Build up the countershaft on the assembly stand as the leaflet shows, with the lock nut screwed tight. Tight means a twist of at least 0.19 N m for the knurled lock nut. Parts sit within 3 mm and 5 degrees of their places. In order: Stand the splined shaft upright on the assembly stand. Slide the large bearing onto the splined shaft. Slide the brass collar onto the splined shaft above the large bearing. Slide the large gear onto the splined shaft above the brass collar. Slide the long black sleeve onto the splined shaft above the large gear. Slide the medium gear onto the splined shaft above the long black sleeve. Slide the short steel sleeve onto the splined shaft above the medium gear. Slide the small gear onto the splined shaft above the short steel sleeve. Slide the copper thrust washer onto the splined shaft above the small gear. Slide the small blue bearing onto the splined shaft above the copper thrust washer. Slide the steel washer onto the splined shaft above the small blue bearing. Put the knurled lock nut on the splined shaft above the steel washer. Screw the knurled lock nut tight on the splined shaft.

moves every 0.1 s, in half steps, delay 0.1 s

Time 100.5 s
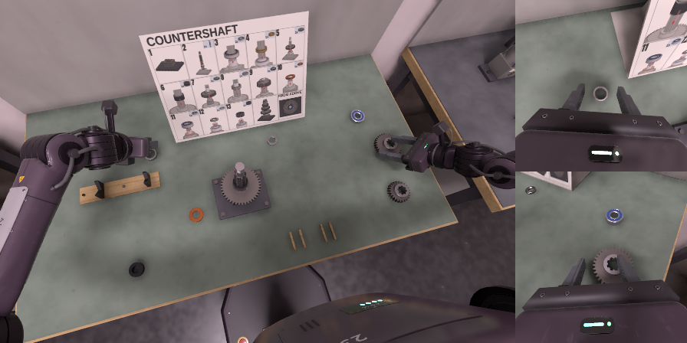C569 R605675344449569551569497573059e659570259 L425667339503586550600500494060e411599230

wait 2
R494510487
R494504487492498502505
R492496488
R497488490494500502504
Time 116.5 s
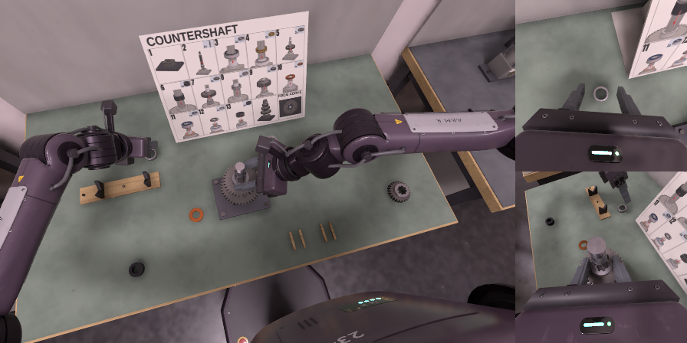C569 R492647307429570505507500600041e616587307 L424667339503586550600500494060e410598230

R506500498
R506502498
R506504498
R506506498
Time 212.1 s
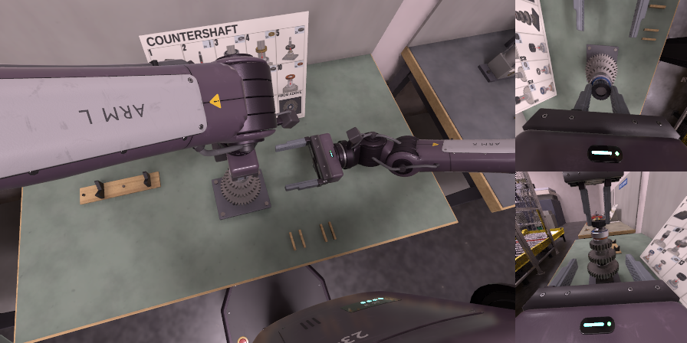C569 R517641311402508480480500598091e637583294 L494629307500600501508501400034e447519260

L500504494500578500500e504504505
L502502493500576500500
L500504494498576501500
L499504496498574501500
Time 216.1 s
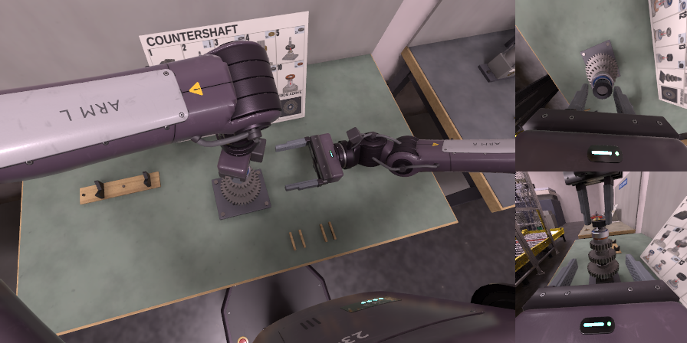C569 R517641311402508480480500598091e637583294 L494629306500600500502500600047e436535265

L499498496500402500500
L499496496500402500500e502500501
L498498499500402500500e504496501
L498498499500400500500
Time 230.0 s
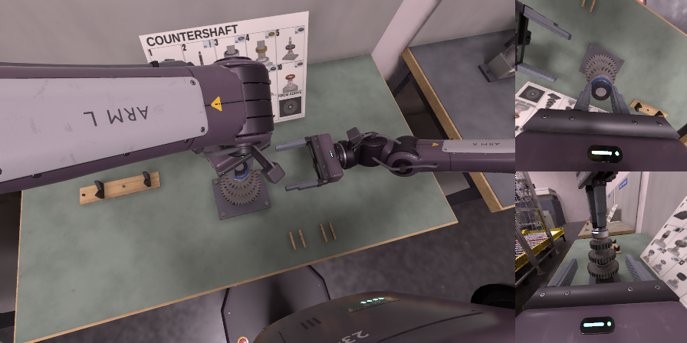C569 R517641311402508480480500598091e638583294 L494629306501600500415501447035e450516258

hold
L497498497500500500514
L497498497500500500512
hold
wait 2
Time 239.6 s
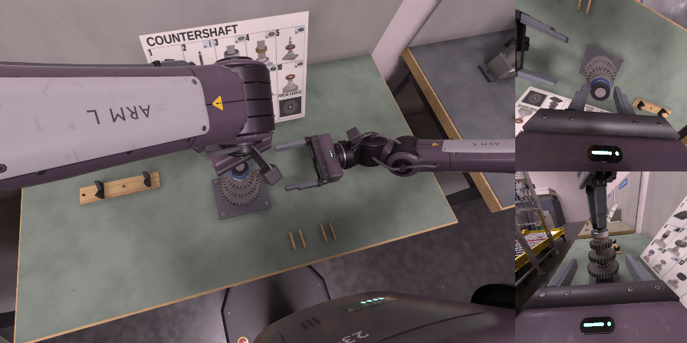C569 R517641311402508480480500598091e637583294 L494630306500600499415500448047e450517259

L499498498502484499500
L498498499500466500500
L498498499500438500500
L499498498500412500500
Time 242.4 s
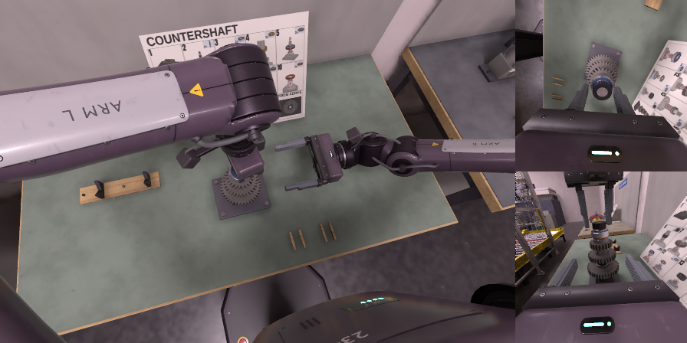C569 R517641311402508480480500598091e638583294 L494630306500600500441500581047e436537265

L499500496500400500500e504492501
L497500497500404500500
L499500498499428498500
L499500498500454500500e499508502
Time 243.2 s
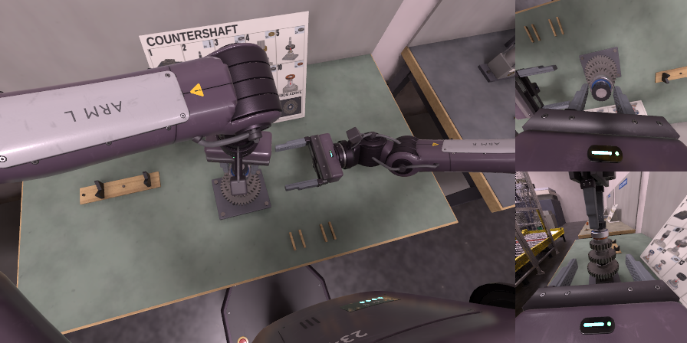C569 R517641311402508480480500598091e638583294 L494630306500600500400500506047e435537266

hold
hold
hold
L499498496500500500496
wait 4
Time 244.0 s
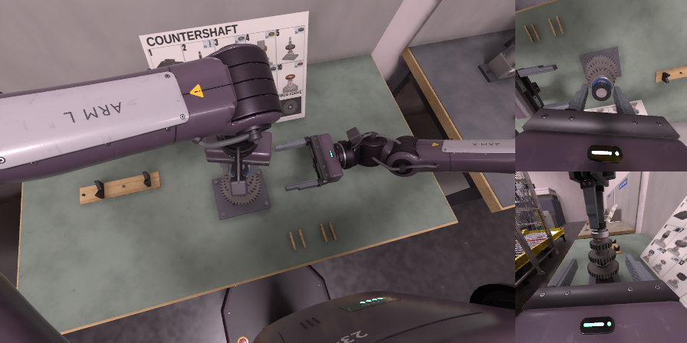C569 R517641311402508480480500598091e638583294 L494630306500600500400500506045e435537266

L499500498500500500496
hold
L499500496500500500496
hold
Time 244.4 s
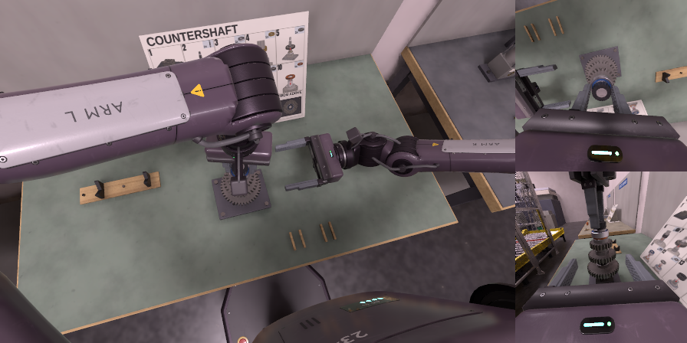C569 R517641311402508480480500598091e638583294 L494630306500600500400500506035e435537266

L499498496500500500496
hold
hold
L499500498500508500500
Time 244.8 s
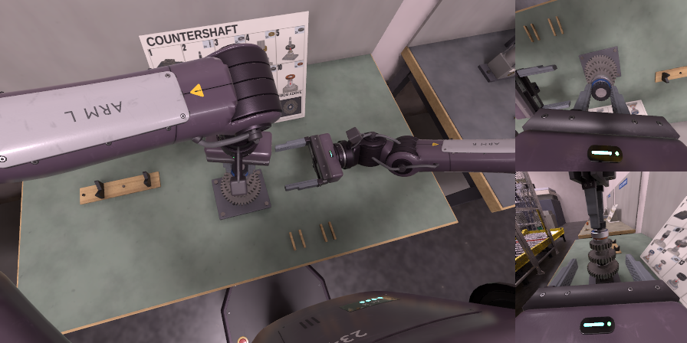C569 R517641311402508480480500598091e638583294 L494630306500600500400500506035e435537266

L499500498500524500500
L499500498500546500500
L501500498500572500500e508486498
L501500498500588500500
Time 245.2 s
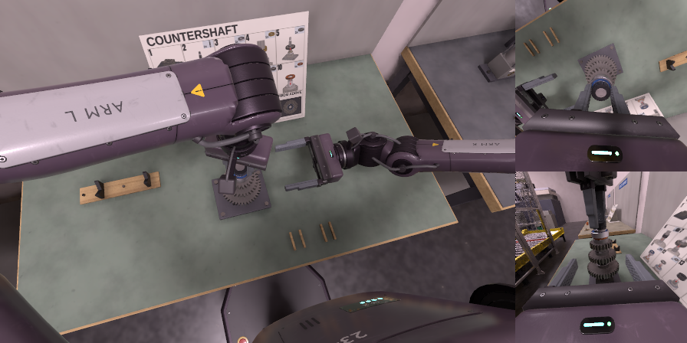C569 R517641311402508480480500598091e638583294 L494630306499600500408500540035e436536265

L499500496500592500500e507482496
L499500496499594498500
L501500496499594498500
L501500496500594500500e511482495
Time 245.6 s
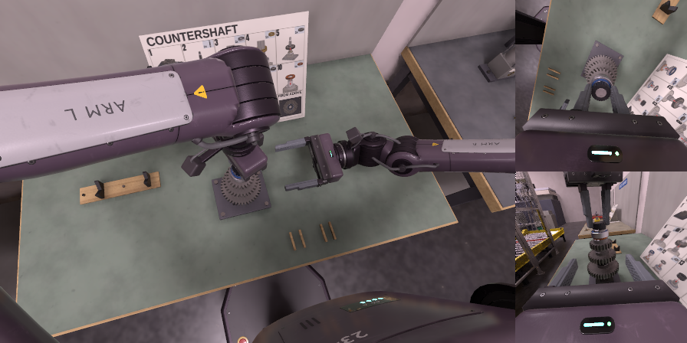C569 R517641311402508480480500598091e637583294 L494630306500600500457500590035e438532264

L501500496500594500500
L501500496500594500500e513480496
L501500496500594500500
L501500496500594500500
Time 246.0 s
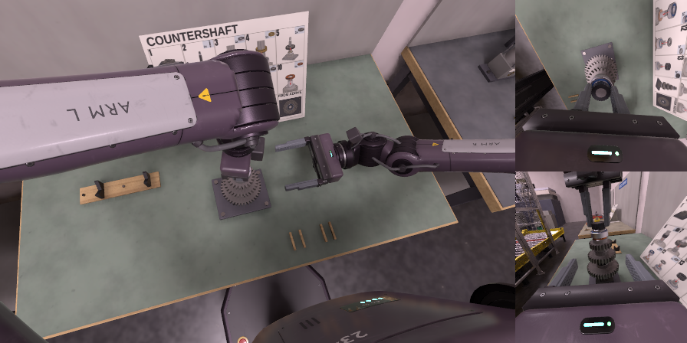C569 R517641311402508480480500598091e637583294 L494630306499600501527500596035e441527263

L500500494500594500500e515482496
L500500494500594500500
L500500494500592500500
L500500494498580501500e515486496
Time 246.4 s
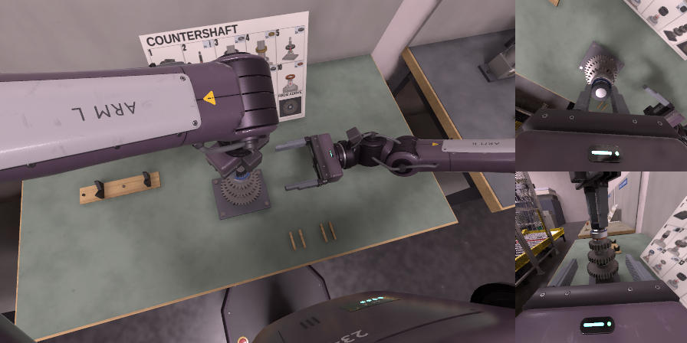C569 R517641311402508480480500598091e637583294 L494630306500600501584500555035e444523261

L498500494498558499500
L498500494499534498500
hold
L499500496500502500500
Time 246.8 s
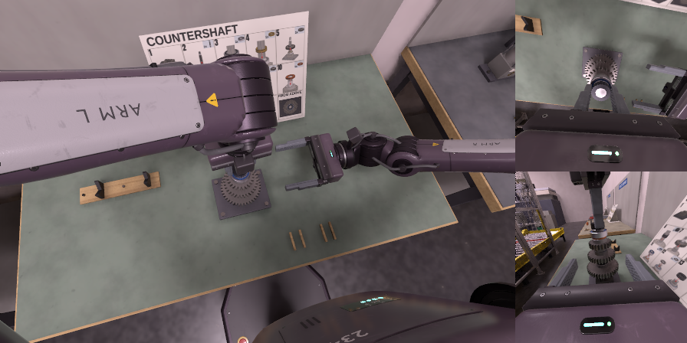C569 R517641311402508480480500598091e638583294 L494630306500600501596500528035e445521260

hold
hold
L497500497500514500500
L497500497500534500500
L499500496500562500500
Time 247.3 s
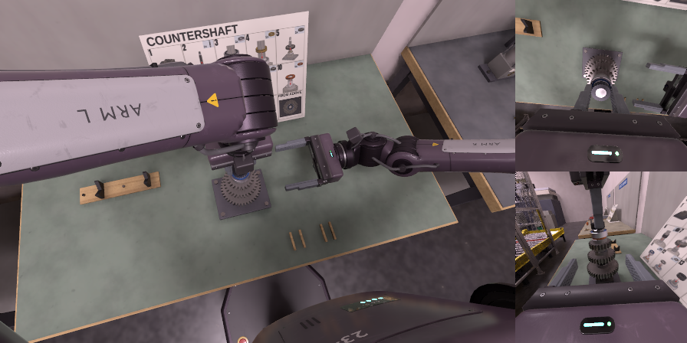C569 R517641311402508480480500598091e638583294 L494630306500600501598500520035e446521260

L499500496500586500500e507496502
L499500496500596500500
L499500496500596500500e499504504
L498500494500596500500
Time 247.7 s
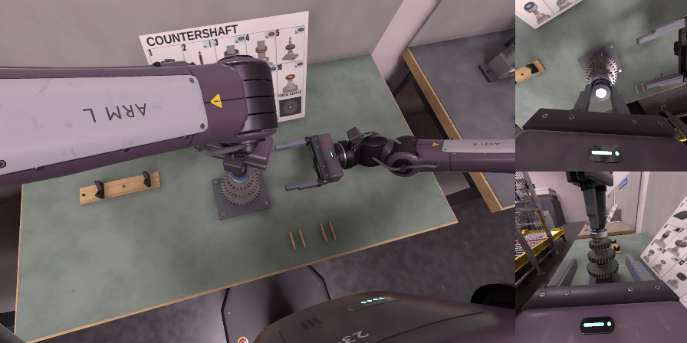C569 R517641311402508480480500598091e637583294 L494630306500600500590501457035e447520260

L498498494499596498500e497504503
L498498494499598498500
L499498496500596500500e501502504
L497500497500596500500e501506504
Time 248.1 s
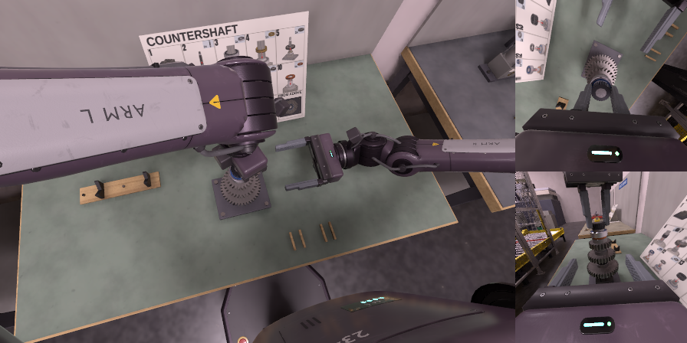C569 R517641311402508480480500598091e637583294 L494630306500600501538501407035e447519260

L497500497498596501500e499506504
L497500497500596500500e502504506
L497500497500598500500
L499500496500598500500
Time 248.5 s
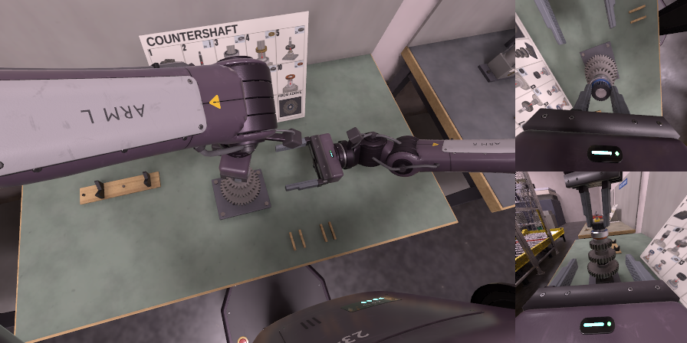C569 R517641311402508480480500598091e637583294 L494630306501600500466500406035e447519260

L499498496500592500500
L499498496500570500500
L497498497500546500500
L497498497500524500500
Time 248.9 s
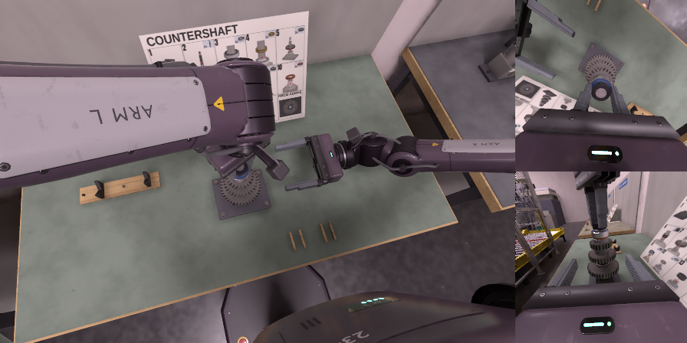C569 R517641311402508480480500598091e637583294 L494630306500600500418500442035e451516259

hold
hold
L499498496500500500514
L499498496500500500512
hold
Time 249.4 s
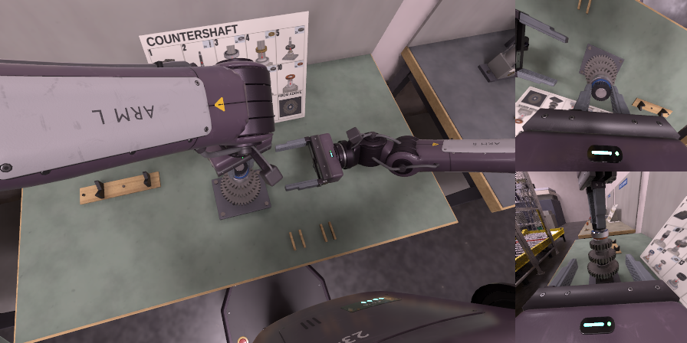C569 R517641311402508480480500598091e637583294 L494630306500600500415500448035e451516259

hold
L498498499502496499500
L498498501502484499500
L499500498500466500500
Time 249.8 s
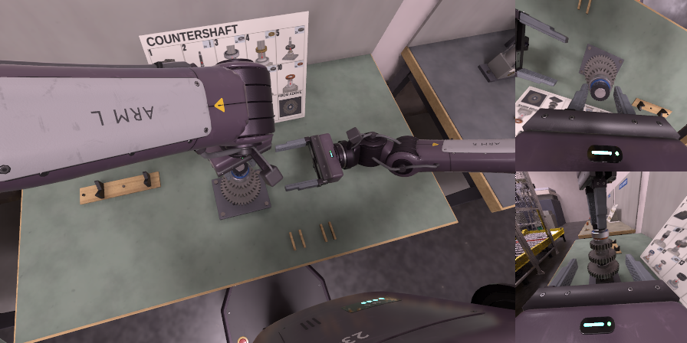C569 R517641311402508480480500598091e637583294 L494630306500600500416500445047e450516259

L499500498500438500500
L499500498500412500500
L499500498500402500500
L498498499499400498500e484520509
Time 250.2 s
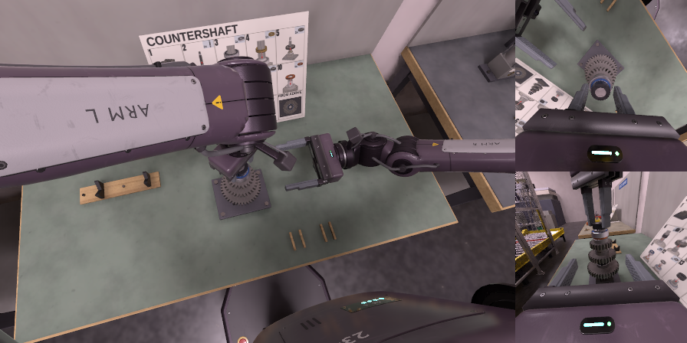C569 R517641311402508480480500598091e637583294 L494630306500600500456500410047e447520261

L498498499500400500500
L499500496500400500500
L499500496500400500500
L499498496500400500500
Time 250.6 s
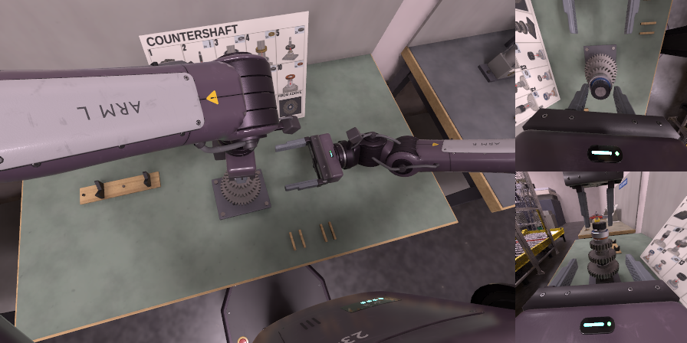C569 R517641311402508480480500598091e637583294 L494630306500600500531500405047e443525262

L498498499502400499500e488520508
L498500499500400500500
L499500496500400500500
L499498496500400500500
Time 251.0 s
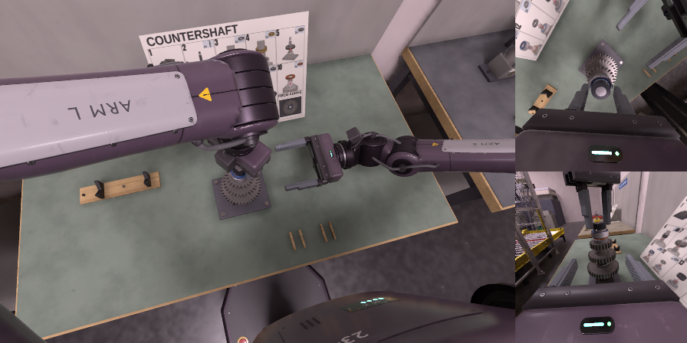C569 R517641311402508480480500598091e637583294 L494630307500600500588500453047e439530264

L499498496500400500500e494518508
L499500498500402500500
L499500498500400500500
L499500498500400500500
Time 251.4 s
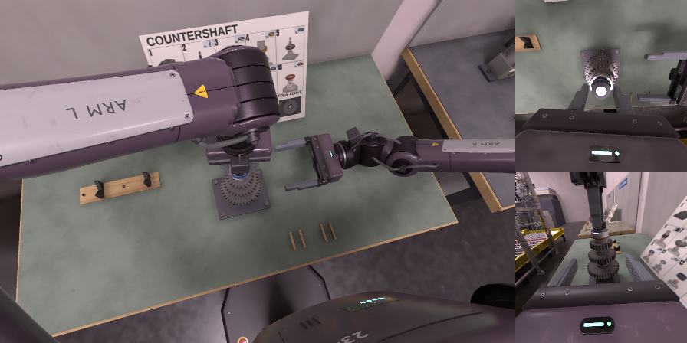C569 R517641311402508480480500598091e637583294 L494630306500600500596500527047e437534265

L499498496500400500500e495516506
L499498496500400500500e499508502
L499498496500400500500e504496501
L498500499500400500500
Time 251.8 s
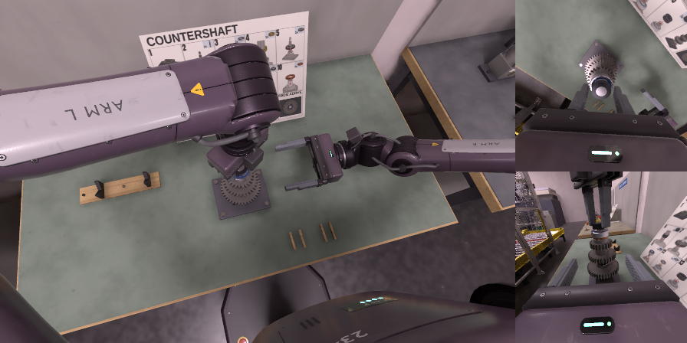C569 R517641311402508480480500598091e638583294 L494630306500600500550500587047e436536265

L499498498500402500500e499506504
L499498496500400500500e504494499
L499498496500400500500
L499500496500400500500e499508504
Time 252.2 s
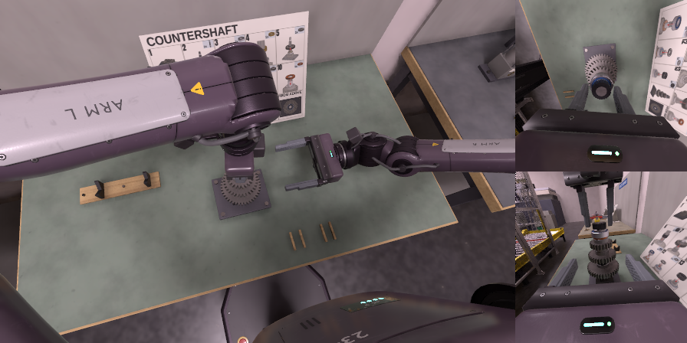C569 R517641311402508480480500598091e638583294 L494630306500600500475500597047e436537266

L499500496500400500500e504496501
L499500498500400500500
L499500498500400500500e497512505
L497500497500404500500
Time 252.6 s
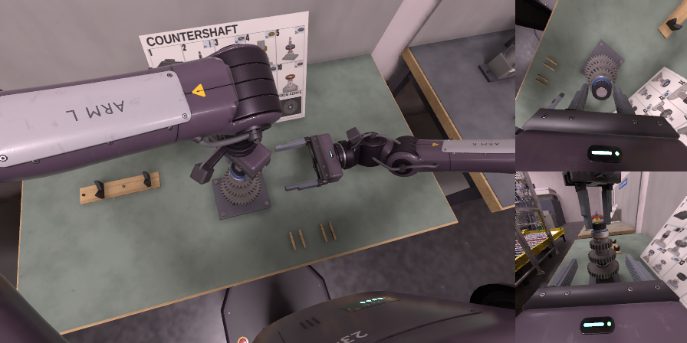C569 R517641311402508480480500598091e638583294 L494630306500600500415500553047e436538266

L497498497500428500500e498500501
L497498497499454498500e505486496
L499498496500478500500
L499500496500494500500
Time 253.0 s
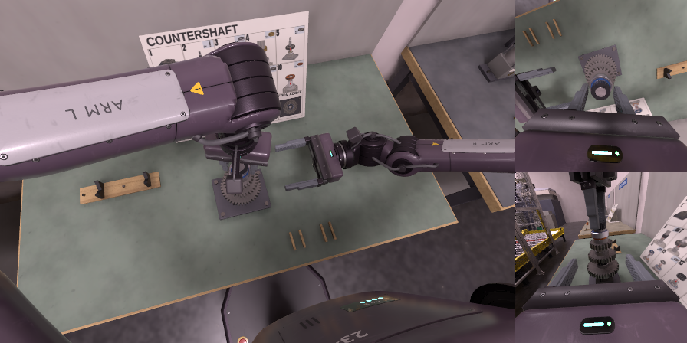C569 R517641311402508480480500598091e638583294 L494630306500600500400500507047e436536266

hold
hold
L499498496
L499498496
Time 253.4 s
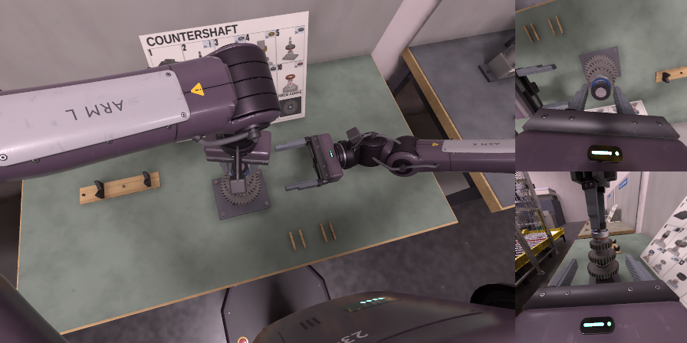C569 R517641311402508480480500598091e638583294 L494630306500600499400500506047e436537266

L499498496502500499496
hold
L499498498500500500500
hold
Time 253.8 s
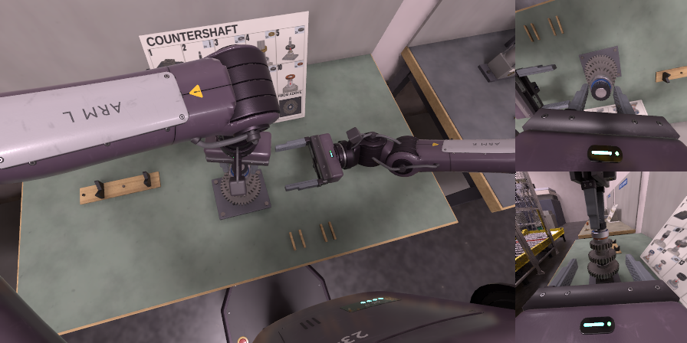C569 R517641311402508480480500598091e638583294 L494630306500600500400500506043e436536265

L499500498500500500496
hold
L497500497500500500496
L497498497
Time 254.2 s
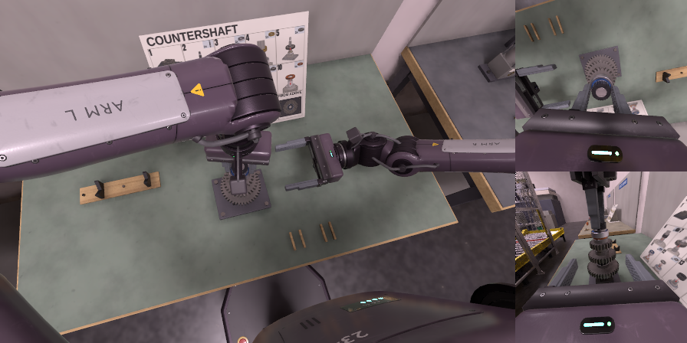C569 R517641311402508480480500598091e638583294 L494630306500600500400500506036e436537266

L499498496500500500496
hold
hold
hold
L499498496500508500500
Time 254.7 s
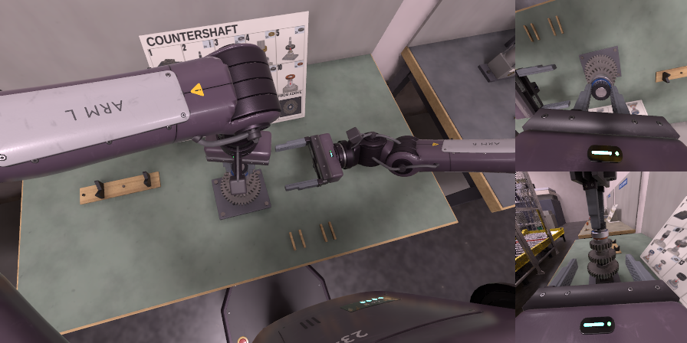C569 R517641311402508480480500598091e638583294 L494630306500600500400500506035e436537266

L499500496500522500500
L499500496500544500500
L499500498500568500500e510486499
L499500498500580500500
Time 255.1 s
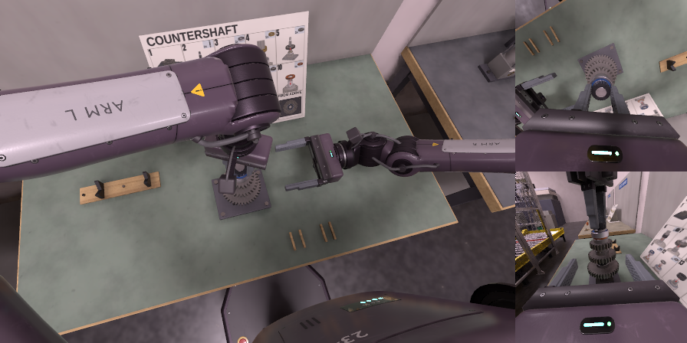C569 R517641311402508480480500598091e638583294 L494630306500600500408500538035e437535265

L501500498500582500500
L501500496500582500500e512484497
L499500496500584500500
L499500496500584500500
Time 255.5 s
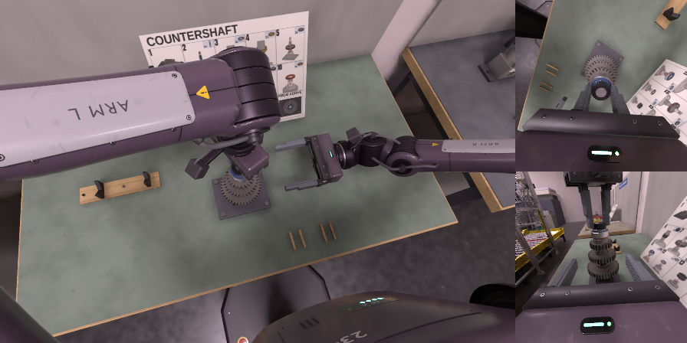C569 R517641311402508480480500598091e638583294 L494630306499600500448500586035e439531264

L501500496500584500500e512484497
L501500496500584500500
L499500496499584498500e512482497
L499500496499572498500
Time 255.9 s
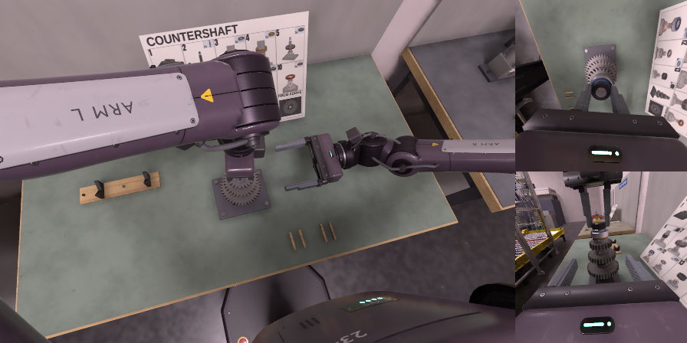C569 R517641311402508480480500598091e638583294 L494630306500600500510500599035e441527263

L499500496500552500500
L499500496500532500500
L499500496500514500500
hold
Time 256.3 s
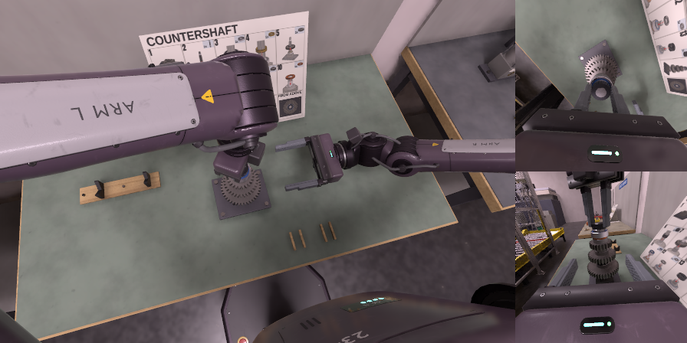C569 R517641311402508480480500598091e637583294 L494630306500600500537500593035e442526262

hold
L499500496500514500500
L501500496500536500500
L501498496500566500500e516486497
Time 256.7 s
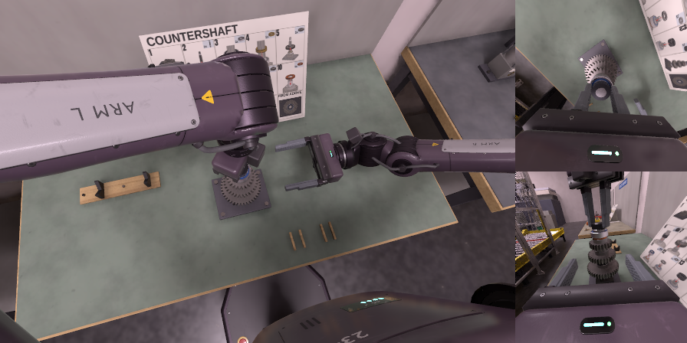C569 R517641311402508480480500598091e637583294 L494630306500600501549500587035e442525262

L501498496500590500500
L501500496500602500500e521480494
L499500498500604500500
L499500498500604500500e509494502
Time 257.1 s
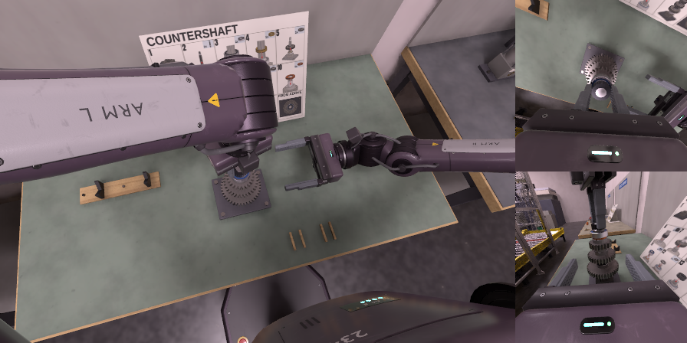C569 R517641311402508480480500598091e638583294 L494630306500600501595500532035e447520260

L499500498500606500500
L499500498499606498500e501504502
L499498498500602500500
L499498498500576500500
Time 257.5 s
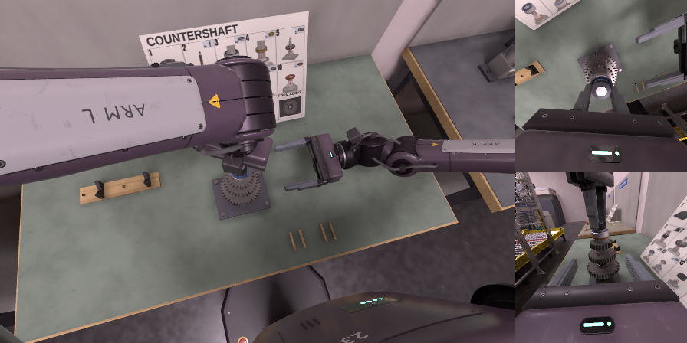C569 R517641311402508480480500598091e638583294 L494630306500600500590500455036e448520260

L501498498500548500500e497504503
L501498496502524499500
hold
hold
